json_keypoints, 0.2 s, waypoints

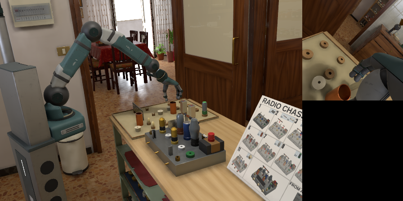R 638 -201 921, 0 0 -100, 94 -35 0, 56, tips 15 12 124, 21 82 125, 4 83 125. Base. Camera -462 -1239 1422, 64 70 -32, 72 -69 -8
{"arm": {"points": [638.9, -201.2, 1040.7, 603.1, -187.7, 920.9, 673.9, -214.3, 920.5], "thumb": [14.7, 11.8, 124.1], "index": [21.2, 82.3, 124.8], "middle": [4.3, 82.5, 125.2]}, "base": [0.0, 0.0, 0.000]}

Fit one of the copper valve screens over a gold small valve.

{"arm": {"points": [638.9, -201.3, 1030.7, 603.0, -187.7, 910.8, 673.9, -214.3, 910.5], "thumb": [14.8, 11.5, 124.1], "index": [21.2, 82.4, 124.8], "middle": [4.4, 82.6, 125.2]}}
